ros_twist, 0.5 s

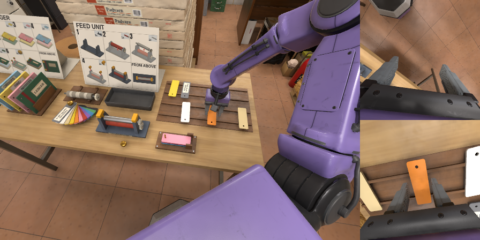R 431 -365 37, 0 0 -100, 58 81 0, 49. L 371 415 254, 0 0 -100, 0 100 0, 94. Base. Head -27 56. Camera 114 -33 617, 50 -25 -83, -45 -89 0

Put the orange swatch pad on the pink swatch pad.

right_twist: {linear: {x: 0.000, y: -0.001, z: -0.023}, angular: {x: 0.00, y: 0.00, z: 0.02}}
right_gripper: {position: 0.049}
left_twist: {linear: {x: 0.000, y: 0.000, z: 0.000}, angular: {x: 0.00, y: 0.00, z: 0.00}}
left_gripper: {position: 0.094}
cmd_vel: {linear: {x: 0.000, y: 0.000}, angular: {z: 0.000}}
head: {pan: 0.00, tilt: 0.00}
